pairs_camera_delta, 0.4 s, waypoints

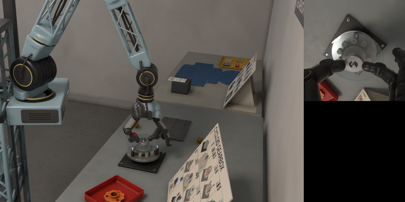R -31 159 1476, -5 93 37, 96 -6 28, 34, tips 0 -31 158, 30 95 176, 0 27 160, -30 94 176. Camera 792, 5 -93 -37

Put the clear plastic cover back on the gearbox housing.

position x=+2 y=+1 z=+1 rotation rx=-0.1 ry=+1.7 rz=+0.8 grip=-15 thumb thumb_x=+0 thumb_y=+9 thumb_z=-4 index index_x=+0 index_y=+0 index_z=+0 middle middle_x=+0 middle_y=-15 middle_z=-6 ring ring_x=+0 ring_y=+0 ring_z=+0
